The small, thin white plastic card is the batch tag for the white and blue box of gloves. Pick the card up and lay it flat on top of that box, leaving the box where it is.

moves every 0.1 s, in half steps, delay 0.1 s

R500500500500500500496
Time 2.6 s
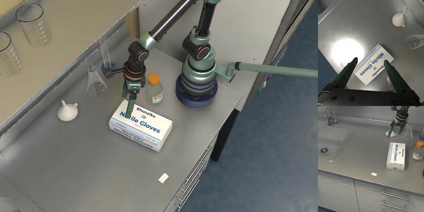C558 R477732396478596484481511597080

R506504491500496500500
R514510477499490502486
R528522456497482505500
R542534435494472507490
R549542422494468507500
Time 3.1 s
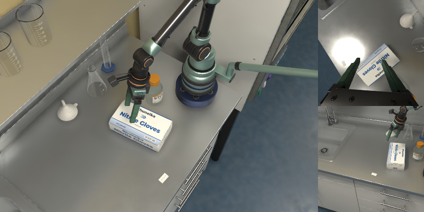C558 R480735390478596481473512595066

R554546419495468505490
R556550420499468502500
R556552420502470499493
R558556422508472494500
R559560426515472491500
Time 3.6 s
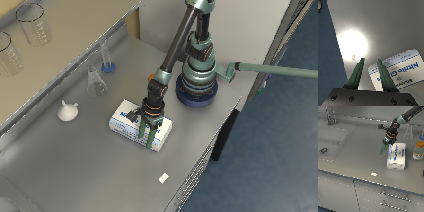C558 R494750367483595474443512582039

R555564432521474489500
R552568437526476488500
R547570448525480490500
R537568462523486492500
R523556477516492494500
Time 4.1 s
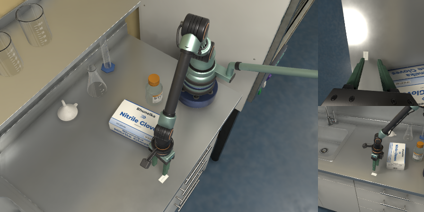C558 R507768351497600494428502569039

R509540488509496496500
R503522495
R501508498
hold
hold
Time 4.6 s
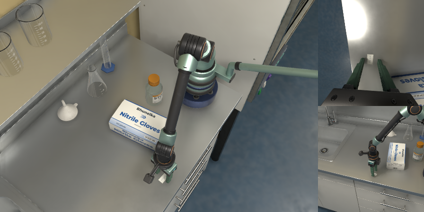C558 R509776348500600500426500567039

R500502500
R502506499
R502508499
R503508497
R502510499
R502510501
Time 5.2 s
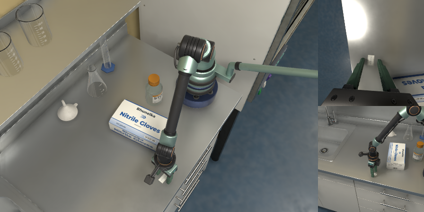C558 R510778348500600500426500567039

R500508500
R500500500
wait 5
R500500500500500500475
hold
hold
hold
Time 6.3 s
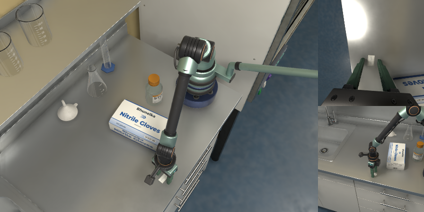C558 R510778348500600500426500567037

hold
hold
hold
R500500500500500500490
hold
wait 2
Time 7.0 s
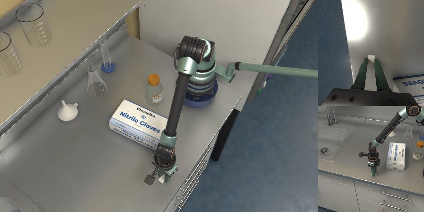C558 R510778348500600500426500567019

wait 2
R499482502
R496460507500502500500
R490440524500506500500
R483426543500510500500
R477430562502514501500
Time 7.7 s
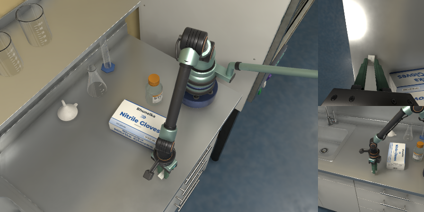C558 R509770350500600499427500569019

R471444577502516499500
R467458586502520499500
R464470592500524500500
R463484596500528500500
R465494594502530499500
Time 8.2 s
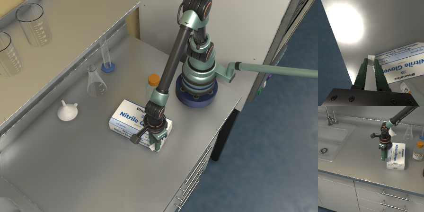C558 R501755372499600499440500580019

R467506586502530499500
R472518573501526498500
R481524549500518500500
R490524524500510500500
R497516512
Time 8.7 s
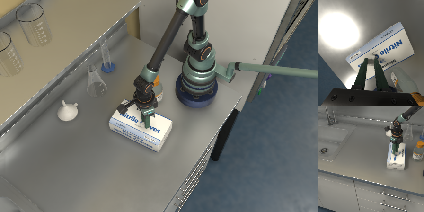C558 R493758393500600500462500592019

R499506504
hold
hold
hold
R500504500
R500510500
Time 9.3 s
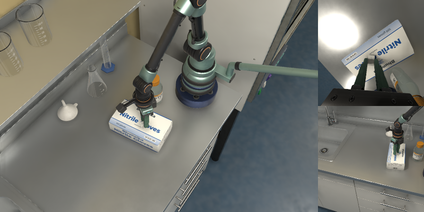C558 R493760394500600500463500593019

R500510500
R500508500
R500506500
R500506500
R500500500
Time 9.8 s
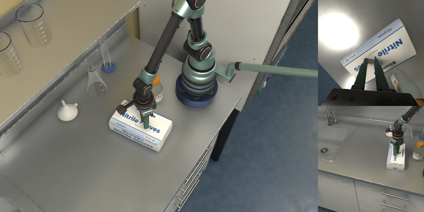C558 R493762394500600500463500593019

hold
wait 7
R500500500500500500515
R500500500500500500514
hold
hold
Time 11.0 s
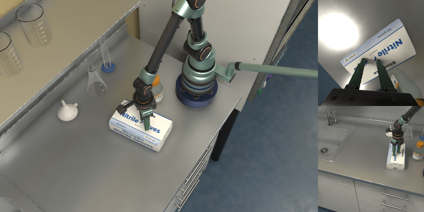C558 R493762394500600500463500593033

R500492500
R500476500
R502456501498500501500
R502436501495500505500
R503424503492500508500
R507420506492500508500
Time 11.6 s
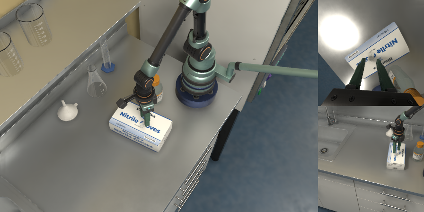C558 R493752395498600498463501593033

R506432508492500508500
R507452506492500508500
R505472503
hold
R500498500500500500500
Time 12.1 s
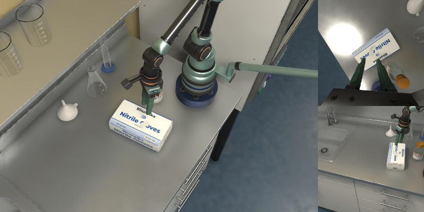C558 R495736396490599490463505593033

hold
hold
hold
hold
hold
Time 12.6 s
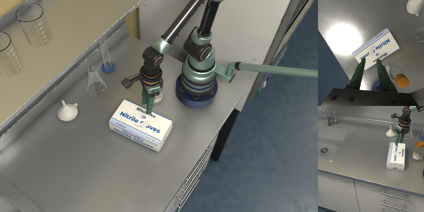C558 R495736396490599490463505593033

hold
hold
hold
hold
hold
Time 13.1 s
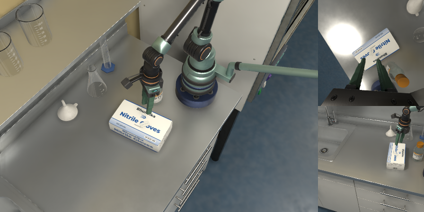C558 R495736396490599490463505593033

done
